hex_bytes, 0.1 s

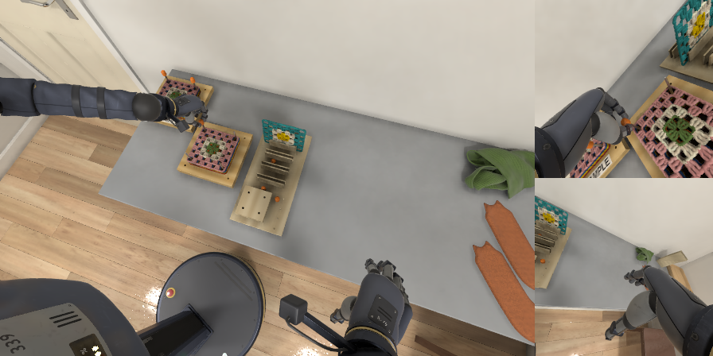R 135 486 -37, 0 100 0, 67 0 74, 96, tips 15 -12 123, 21 106 124, 4 106 125, -13 107 122, -28 104 102. L -259 693 472, 2 100 3, -59 4 -81, 2, tips 15 -35 124, 16 -59 125, 6 -44 66, -10 -41 58, -21 -40 53. Base. Camera 794, -5 93 35, 100 5 0

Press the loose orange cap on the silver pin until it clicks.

800800800800800800000800800800800800800800800800800800800800800800800800800800800800FF78008008007FE7F28028008008008017F87EE7FC7F67E7800800800
